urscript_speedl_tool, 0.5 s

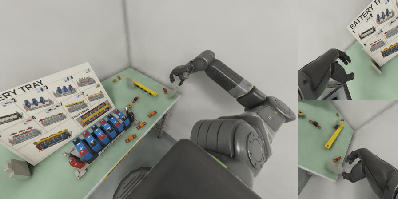R 193 397 518, 14 98 15, -71 -1 70, 34, tips 15 22 125, 23 71 125, 6 71 125, -10 40 66, -22 39 60. L -542 314 13, 0 100 0, 67 0 -75, 36, tips 15 -21 124, 24 -72 125, 6 -72 126, -10 -40 66, -21 -39 59. Base. Head -42 45. Camera 531, 3 74 67, 100 -4 0

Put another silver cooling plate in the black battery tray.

speedl(in_tool([0.000, 0.002, 0.008, 0.00, -0.01, 0.02]), a=5) # right
rq_move(164) # right
set_thumb([0.000, 0.000, 0.000]) # right
set_index([0.000, 0.000, 0.000]) # right
set_middle([0.000, 0.000, 0.000]) # right
set_ring([0.000, 0.000, 0.000]) # right
set_little([0.000, 0.000, 0.000]) # right
speedl(in_tool([0.000, 0.000, 0.000, 0.00, 0.00, 0.00]), a=5) # left
rq_move(160) # left
set_thumb([0.000, 0.000, 0.000]) # left
set_index([0.000, 0.000, 0.000]) # left
set_middle([0.000, 0.000, 0.000]) # left
set_ring([0.000, 0.000, 0.000]) # left
set_little([0.000, 0.000, 0.000]) # left
set_base([0.000, 0.000, 0.000])
set_head([0.00, 0.00])
